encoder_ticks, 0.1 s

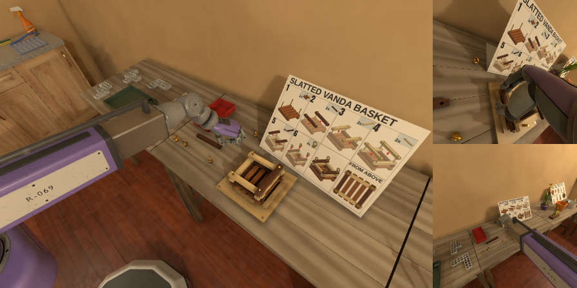R joints 13 81 119 -28 -54 49, 706 -208 898, -2 -1 -100, 63 -78 0, 32, tips 15 24 122, 24 71 123, 6 72 123, -9 31 78, -18 33 70. Torso joints 697. Base. Camera 262 -527 1485, 51 45 -73, 54 -83 -14
2192,2965,119,1726,1432,2608,32,15,24,122,24,71,123,6,72,123,-9,31,78,-18,33,70,697,0,0,2048

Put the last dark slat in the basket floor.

2159,2961,115,1810,1496,2450,32,15,24,122,24,71,123,6,72,123,-9,31,77,-18,33,71,697,0,0,2048
